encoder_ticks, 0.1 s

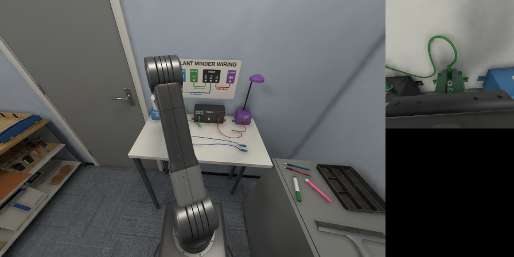R joints -20 46 78 -14 37 34, 685 129 929, 36 -2 -93, 7 100 0, 9. Torso joints 455. Base. Head 1 41. Camera -83 3 1506, 76 1 -65, 2 -100 0
1817,2576,2930,1892,2473,2430,9,455,0,0,2048,2061,2509

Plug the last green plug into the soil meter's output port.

1822,2582,2917,1898,2482,2421,0,455,0,0,2048,2061,2509
